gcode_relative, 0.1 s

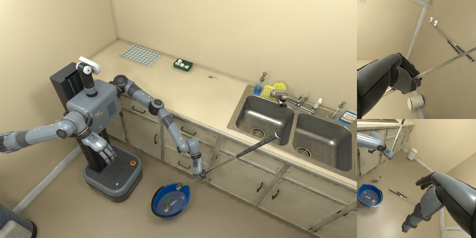R 366 -276 1130, 2 3 -100, 100 -4 2, 96, tips 17 -13 122, 29 106 123, 6 107 125, -18 107 121. L 824 15 811, 59 18 -79, -21 98 7, 0, tips 17 -44 121, 24 -54 125, 6 -46 121, -14 -43 56. Camera 937 -664 2076, -28 61 -75, 89 46 5

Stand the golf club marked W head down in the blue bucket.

T1 G91 G1 X0.3 Y-0.9 Z-2.0
T2 G91 G1 X-0.8 Y0.1 Z-1.3
